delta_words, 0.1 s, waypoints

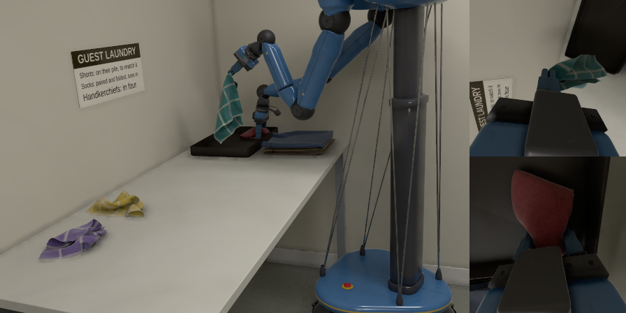R 87 579 2492, -14 99 6, 37 -1 93, 55. L -28 216 2159, -67 59 45, 57 80 -19, 2. Base. Camera 601, -2 27 96, 100 8 0

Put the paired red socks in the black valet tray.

R right 1 down 3 near 1 tipaway 0 open 20 L right 0 tipaway 0 close 2 B500500500
